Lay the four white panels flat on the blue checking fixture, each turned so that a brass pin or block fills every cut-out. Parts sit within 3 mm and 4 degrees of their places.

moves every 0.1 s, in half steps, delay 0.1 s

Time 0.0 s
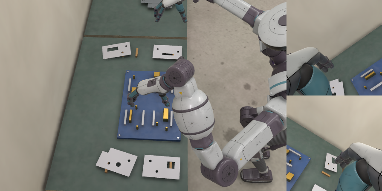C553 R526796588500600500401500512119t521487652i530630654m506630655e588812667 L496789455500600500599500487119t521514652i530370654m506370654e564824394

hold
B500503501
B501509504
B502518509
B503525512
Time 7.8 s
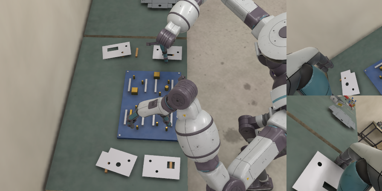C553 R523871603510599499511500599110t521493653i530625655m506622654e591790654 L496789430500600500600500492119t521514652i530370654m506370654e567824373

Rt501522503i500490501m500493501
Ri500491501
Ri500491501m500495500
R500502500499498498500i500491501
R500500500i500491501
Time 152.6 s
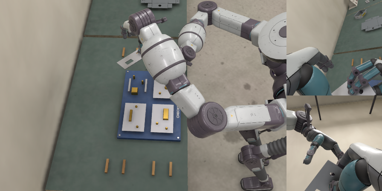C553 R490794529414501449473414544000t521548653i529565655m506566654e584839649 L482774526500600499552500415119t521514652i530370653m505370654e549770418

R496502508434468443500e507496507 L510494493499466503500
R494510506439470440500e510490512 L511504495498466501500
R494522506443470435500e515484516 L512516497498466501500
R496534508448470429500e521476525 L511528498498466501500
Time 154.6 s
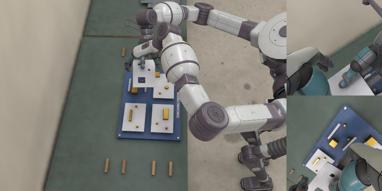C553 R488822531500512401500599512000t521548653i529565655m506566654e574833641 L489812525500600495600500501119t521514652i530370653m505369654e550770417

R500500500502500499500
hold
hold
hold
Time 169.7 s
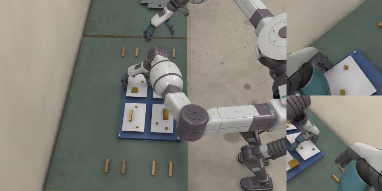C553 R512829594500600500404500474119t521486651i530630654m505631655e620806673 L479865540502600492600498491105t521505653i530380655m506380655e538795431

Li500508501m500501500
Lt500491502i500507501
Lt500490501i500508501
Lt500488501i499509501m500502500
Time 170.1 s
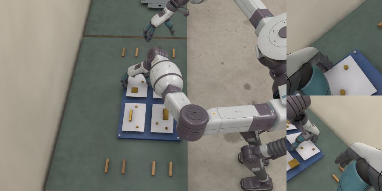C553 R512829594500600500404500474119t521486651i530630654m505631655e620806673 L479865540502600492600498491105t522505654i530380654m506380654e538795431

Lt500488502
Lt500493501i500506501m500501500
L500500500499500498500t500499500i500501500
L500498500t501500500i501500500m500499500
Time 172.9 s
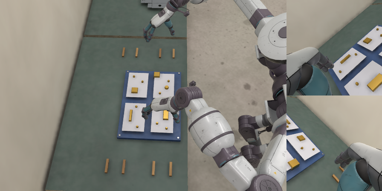C553 R512829594500600500404500474119t521486651i530630654m505631655e620806673 L509831463501600500596499472119t521514652i530370654m506369654e590795356

hold
hold
hold
hold
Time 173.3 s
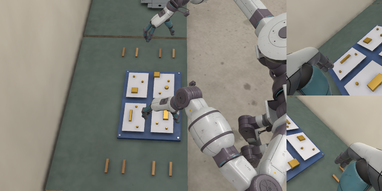C553 R512829594500600500404500474119t521486651i530630654m505631655e620806673 L509831463501600499596499472119t521514652i530370654m506369654e590795356

hold
hold
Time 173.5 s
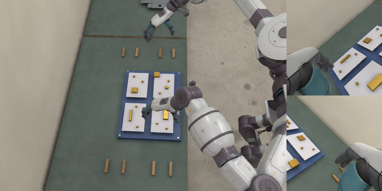C553 R512829594500600500404500474119t521486651i530630654m505631655e620806673 L509831463501600499596499472119t521514652i530370654m506369654e590795356

hold
hold
hold
hold
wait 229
done
